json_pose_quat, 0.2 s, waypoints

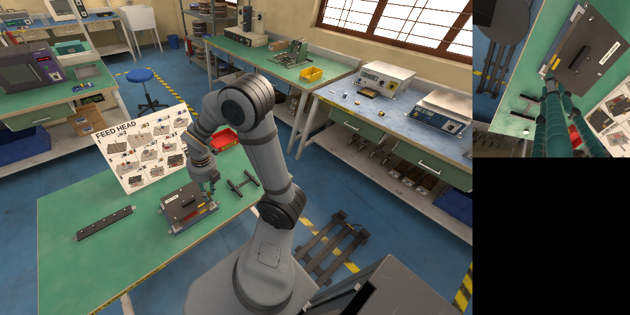R 420 -34 102, 0 0 -100, 27 96 0, 25. Base. Camera 5 122 762, 56 -40 -72, -58 -81 0
{"arm": {"position": [0.420, -0.034, 0.102], "rotation": [0.001, 0.139, 0.990, 0.000], "gripper": 0.025}, "base": [0.000, 0.000, 0.000]}

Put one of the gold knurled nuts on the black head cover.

{"arm": {"position": [0.419, -0.031, 0.097], "rotation": [0.000, 0.132, 0.991, 0.001], "gripper": 0.017}}
